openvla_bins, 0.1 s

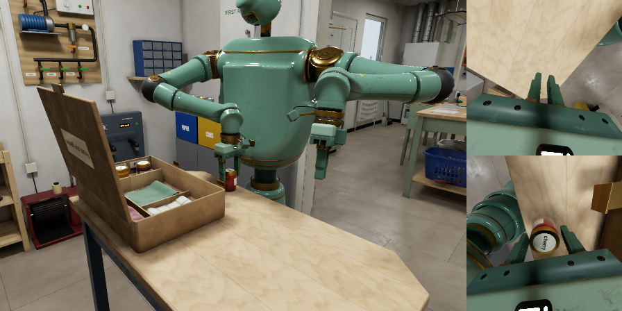R -12 69 1062, -1 96 30, -66 21 -72, 64. L 213 45 729, -10 98 15, 48 -8 87, 13. Base. Camera 438, 1 -95 -30

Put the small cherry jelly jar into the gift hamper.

128 128 128 128 128 128 151 128 128 128 128 128 128 31 128 128 128
